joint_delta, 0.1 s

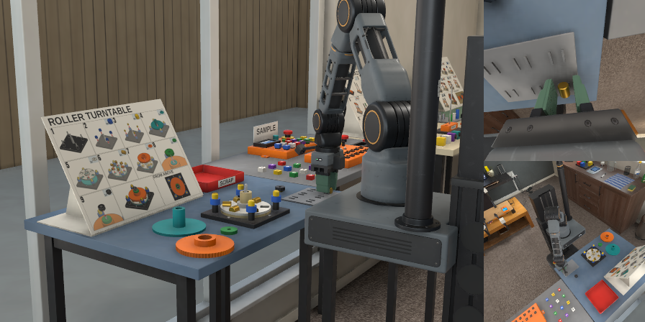R joints 40 31 125 0 25 -39, 339 -230 24, 0 1 -100, -2 -100 -1, 30. Torso joints 490. Base. Camera -470 1409 496, 54 -81 -22, -83 -56 0

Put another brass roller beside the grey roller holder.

R500483503500514500500 B500500500
